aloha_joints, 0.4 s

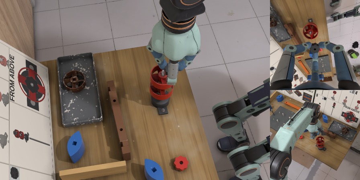R joints -9 5 98 -2 67 -122, 425 63 1051, 0 0 -100, -66 75 0, 23, tips 0 -19 146, 17 10 146, -16 10 146. Torso joints 206. Base. Camera 590 464 1684, -10 -50 -86, -97 22 -1
[-0.152, 0.086, 1.705, -0.029, 1.177, -2.133, 0.16, 0.000, -0.019, 0.146, 0.017, 0.010, 0.146, -0.016, 0.010, 0.146, 0.206, 0.000, 0.000, 0.000]

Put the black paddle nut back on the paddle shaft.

[-0.095, 0.098, 1.716, -0.020, 1.146, -2.484, 0.06, 0.000, -0.004, 0.139, 0.001, -0.002, 0.136, 0.001, -0.002, 0.136, 0.206, 0.000, 0.000, 0.000]
